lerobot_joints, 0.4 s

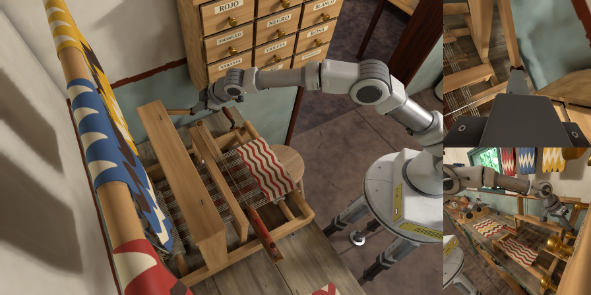R joints -1 51 4 56 -15 35 -9, 808 16 1188, 63 -7 -78, 26 -92 30, 0. Torso joints 428. Camera 472 615 1976, 21 -50 -84, -95 -32 -4
{"j1.pos": -1.0, "j2.pos": 51.2, "j3.pos": 4.2, "j4.pos": 55.7, "j5.pos": -15.5, "j6.pos": 35.4, "j7.pos": -9.5, "grip.pos": 0, "t1.pos": 427.6}

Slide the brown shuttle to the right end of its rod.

{"j1.pos": -3.0, "j2.pos": 40.0, "j3.pos": 4.8, "j4.pos": 73.6, "j5.pos": -15.3, "j6.pos": 31.0, "j7.pos": -7.9, "grip.pos": 41, "t1.pos": 427.4}
